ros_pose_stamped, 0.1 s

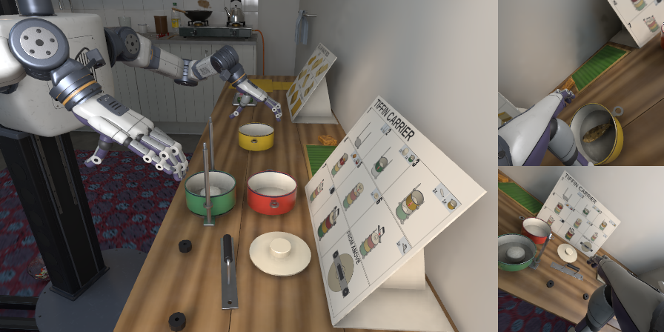R 499 -219 202, 0 0 -100, 96 29 0, 96, tips 15 -35 108, 21 127 109, 4 129 110, -13 129 106, -31 124 85. L 463 387 89, 0 0 -100, -95 -30 0, 96, tips 14 35 109, 20 -126 110, 4 -123 111, -13 -122 110, -32 -111 98. Base. Camera 867 -586 473, -35 81 -47, 91 41 1
right_pose: {position: {x: 0.4995, y: -0.2195, z: 0.2023}, orientation: {x: -0.595, y: -0.804, z: 0.002, w: 0.000}}
right_gripper: {position: 0.0960}
right_thumb: {thumb_x: 0.0149, thumb_y: -0.0347, thumb_z: 0.1078}
right_index: {index_x: 0.0212, index_y: 0.1275, index_z: 0.1090}
right_middle: {middle_x: 0.0038, middle_y: 0.1288, middle_z: 0.1099}
right_ring: {ring_x: -0.0130, ring_y: 0.1291, ring_z: 0.1058}
right_little: {little_x: -0.0305, little_y: 0.1237, little_z: 0.0851}
left_pose: {position: {x: 0.4635, y: 0.3875, z: 0.0891}, orientation: {x: -0.806, y: 0.592, z: 0.001, w: 0.000}}
left_gripper: {position: 0.0960}
left_thumb: {thumb_x: 0.0137, thumb_y: 0.0348, thumb_z: 0.1090}
left_index: {index_x: 0.0198, index_y: -0.1264, index_z: 0.1099}
left_middle: {middle_x: 0.0040, middle_y: -0.1234, middle_z: 0.1113}
left_ring: {ring_x: -0.0133, ring_y: -0.1215, ring_z: 0.1100}
left_little: {little_x: -0.0315, little_y: -0.1107, little_z: 0.0976}
base: {forward: 0.0000, left: 0.0000, turn_left: 0.000}

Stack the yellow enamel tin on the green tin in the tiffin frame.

right_thumb: {thumb_x: 0.0149, thumb_y: -0.0349, thumb_z: 0.1076}
right_index: {index_x: 0.0212, index_y: 0.1272, index_z: 0.1092}
right_middle: {middle_x: 0.0038, middle_y: 0.1288, middle_z: 0.1098}
right_ring: {ring_x: -0.0129, ring_y: 0.1292, ring_z: 0.1057}
right_little: {little_x: -0.0306, little_y: 0.1237, little_z: 0.0851}
left_pose: {position: {x: 0.4634, y: 0.3874, z: 0.0892}, orientation: {x: -0.806, y: 0.591, z: 0.000, w: 0.001}}
left_thumb: {thumb_x: 0.0151, thumb_y: 0.0358, thumb_z: 0.1069}
left_index: {index_x: 0.0215, index_y: -0.1293, index_z: 0.1068}
left_middle: {middle_x: 0.0039, middle_y: -0.1306, middle_z: 0.1076}
left_ring: {ring_x: -0.0129, ring_y: -0.1306, ring_z: 0.1045}
left_little: {little_x: -0.0300, little_y: -0.1219, little_z: 0.0872}
